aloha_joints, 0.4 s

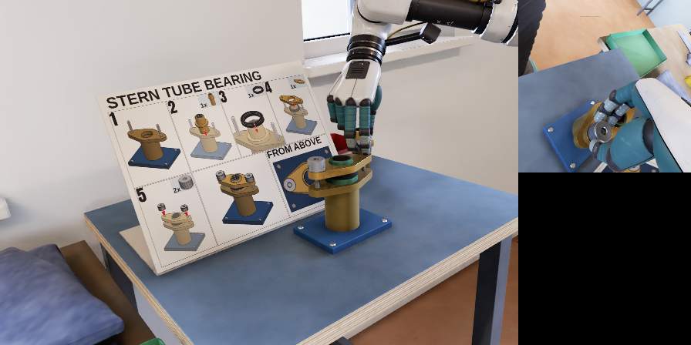R joints 6 50 103 87 -91 -69, 376 -351 145, 1 0 -100, 11 99 0, 20, tips 15 29 124, 24 64 125, 6 64 124, -10 42 56, -22 42 51. Torso joints 457. Base. Camera 245 401 383, 37 -86 -34, -93 -37 -9
[0.106, 0.868, 1.799, 1.512, -1.597, -1.196, 0.20, 0.015, 0.029, 0.124, 0.024, 0.064, 0.125, 0.006, 0.064, 0.124, -0.010, 0.042, 0.056, -0.022, 0.042, 0.051, 0.457, 0.000, 0.000, 0.000]

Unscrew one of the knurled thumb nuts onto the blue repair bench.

[0.241, 0.744, 1.703, 1.450, -1.879, -1.415, 0.05, 0.015, 0.045, 0.119, 0.023, 0.058, 0.123, 0.006, 0.058, 0.122, -0.010, 0.042, 0.057, -0.021, 0.042, 0.051, 0.457, 0.000, 0.000, 0.000]
